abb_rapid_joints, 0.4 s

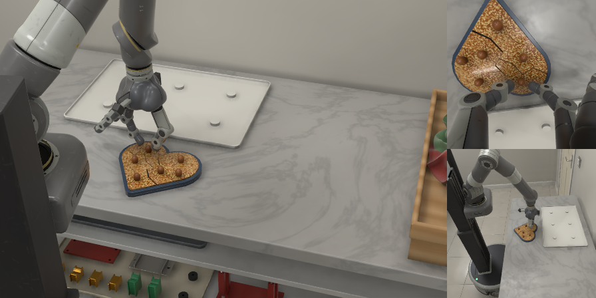R joints 52 40 37 127 -61 36 -48, 451 -138 910, -2 -2 -100, 43 90 -3, 24, tips 0 -25 176, 30 123 159, 0 23 178, -30 122 160. Torso joints 851. Base. Camera -932 -507 1920, 80 11 -59, 12 -99 -2
MoveAbsJ [51.9,39.5,37.5,126.7,-61.1,36.5,-47.7], vmax, fine, tool0;
g_MoveTo 24.1;
Set_thumb [0.0,-24.7,176.0];
Set_index [30.3,122.8,158.7];
Set_middle [0.0,22.7,178.1];
Set_ring [-30.3,121.7,159.6];
Set_torso [850.7];
Set_base [0.0,0.0,0.0];

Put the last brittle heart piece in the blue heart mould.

MoveAbsJ [61.9,32.3,45.9,129.1,-54.5,41.8,-58.2], vmax, fine, tool0;
g_MoveTo 24.6;
Set_thumb [0.0,-24.6,175.9];
Set_index [30.3,125.4,156.0];
Set_middle [0.0,22.9,178.0];
Set_ring [-30.3,124.5,157.0];
Set_base [0.1,0.0,0.0];
